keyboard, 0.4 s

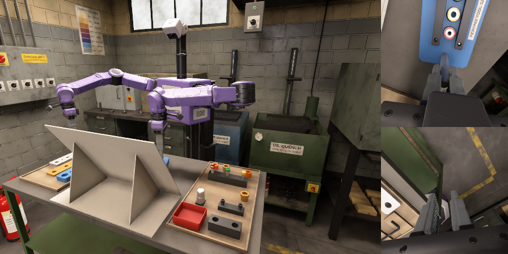R -680 352 1084, 1 100 1, -67 0 75, 23. L -133 344 808, 0 100 0, 7 0 100, 15. Base. Camera 453, 0 30 95, 100 1 0

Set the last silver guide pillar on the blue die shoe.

L> z10
